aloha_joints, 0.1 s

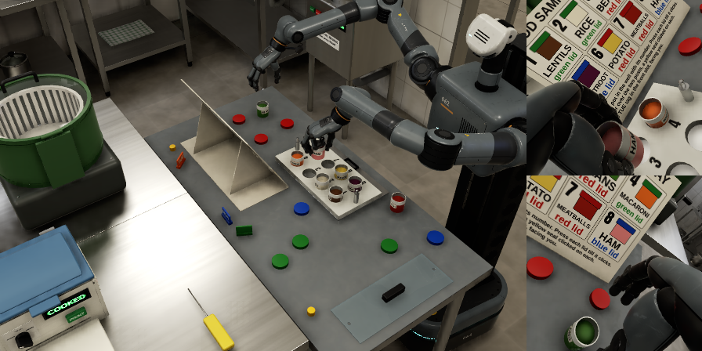R joints 47 118 -60 96 121 -43 -11, 497 -604 143, 0 0 -100, 100 0 0, 70, tips 17 3 124, 28 90 124, 6 90 125, -13 40 67. L joints 104 21 -79 81 -108 70 -114, 496 -208 129, 0 0 -100, -93 36 0, 37, tips 17 -21 123, 26 -75 124, 6 -74 124, -14 -43 56. Torso joints 582. Base. Camera 1240 1019 1349, -29 -67 -68, -90 43 -3
[1.816, 0.362, -1.378, 1.410, -1.890, 1.214, -1.983, 0.39, 0.017, -0.021, 0.123, 0.026, -0.075, 0.124, 0.006, -0.074, 0.124, -0.014, -0.043, 0.056, 0.824, 2.068, -1.045, 1.668, 2.111, -0.744, -0.200, 0.73, 0.017, 0.003, 0.124, 0.028, 0.090, 0.124, 0.006, 0.090, 0.125, -0.013, 0.040, 0.067, 0.582, 0.000, 0.000, 0.000]

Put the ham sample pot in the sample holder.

[1.856, 0.235, -1.372, 1.318, -1.898, 1.234, -1.935, 0.24, 0.019, -0.039, 0.119, 0.025, -0.065, 0.122, 0.006, -0.067, 0.122, -0.013, -0.043, 0.056, 0.825, 2.067, -1.046, 1.668, 2.113, -0.744, -0.201, 0.73, 0.017, 0.003, 0.124, 0.028, 0.090, 0.124, 0.006, 0.090, 0.125, -0.013, 0.040, 0.067, 0.582, 0.000, 0.000, 0.000]
